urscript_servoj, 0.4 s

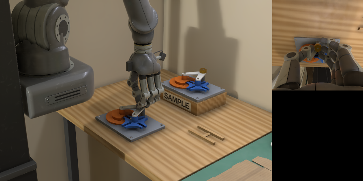R joints -30 35 -21 130 30 23 63, 446 77 78, 0 0 -100, -1 -100 0, 21, tips 0 -22 176, 30 15 177, 0 22 179, -30 16 177. Torso joints 831. Base. Camera -361 -906 674, 57 72 -41, 78 -62 -1
servoj([-0.5278, 0.6106, -0.3606, 2.2772, 0.5300, 0.4050, 1.1029])
rq_move(219)
set_thumb([0.000, -0.022, 0.176])
set_index([0.030, 0.015, 0.177])
set_middle([0.000, 0.022, 0.179])
set_ring([-0.030, 0.016, 0.177])
set_torso([0.831])
set_base([0.000, 0.000, 0.0000])

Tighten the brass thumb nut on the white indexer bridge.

servoj([-0.6474, 0.6411, -0.4937, 2.2800, 0.7035, 0.4615, 1.4695])
rq_move(243)
set_thumb([0.000, -0.012, 0.172])
set_index([0.030, 0.014, 0.177])
set_middle([0.000, 0.015, 0.176])
set_ring([-0.030, 0.015, 0.177])
set_base([0.000, 0.000, 0.0001])
